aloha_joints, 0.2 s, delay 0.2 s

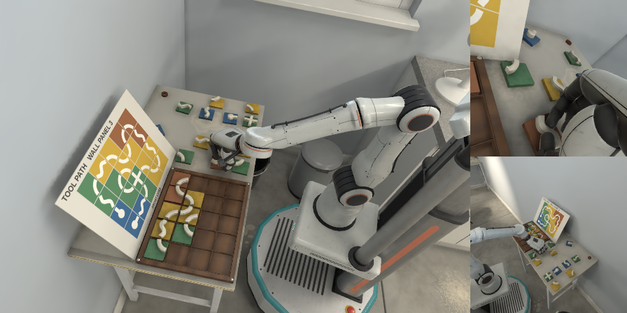R joints -22 -9 128 -63 56 73, 527 62 8, 5 -3 -100, 80 -60 6, 0, tips 25 51 154, 26 80 156, 9 61 100, -14 57 89, -30 57 80. Torso joints 281. Base. Camera 312 756 930, 14 -62 -77, -93 -35 11
[-0.377, -0.160, 2.240, -1.098, 0.975, 1.271, 0.00, 0.025, 0.051, 0.154, 0.026, 0.080, 0.156, 0.009, 0.061, 0.100, -0.014, 0.057, 0.089, -0.030, 0.057, 0.080, 0.281, 0.000, 0.000, 0.000]

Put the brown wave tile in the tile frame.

[-0.386, -0.186, 2.185, -1.070, 1.049, 1.179, 0.00, 0.026, 0.058, 0.151, 0.027, 0.074, 0.153, 0.009, 0.061, 0.092, -0.014, 0.058, 0.083, -0.030, 0.058, 0.076, 0.281, 0.000, 0.000, 0.000]
